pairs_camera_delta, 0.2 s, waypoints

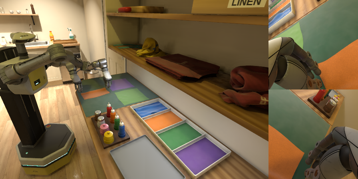R -495 7 1336, -2 89 45, 56 39 -73, 6, tips 17 39 134, 25 62 135, 7 62 136, -11 43 72. L -270 -31 1453, -8 84 53, -61 -47 64, 7, tips 17 -39 134, 26 -62 136, 6 -62 135, -11 -44 71. Base. Camera 699, 2 -89 -46

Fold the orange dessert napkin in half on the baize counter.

R: position x=+0 y=+0 z=+0 rotation rx=+0.0 ry=+0.0 rz=+0.2 thumb thumb_x=+0 thumb_y=+0 thumb_z=+0 index index_x=+0 index_y=+0 index_z=+0 middle middle_x=+0 middle_y=+0 middle_z=-1 ring ring_x=+0 ring_y=+0 ring_z=+0 | L: position x=+0 y=+1 z=+0 rotation rx=-0.3 ry=+0.1 rz=-0.2 thumb thumb_x=+0 thumb_y=+0 thumb_z=+0 index index_x=+0 index_y=+0 index_z=+0 middle middle_x=+0 middle_y=+0 middle_z=+0 ring ring_x=+0 ring_y=+0 ring_z=+0
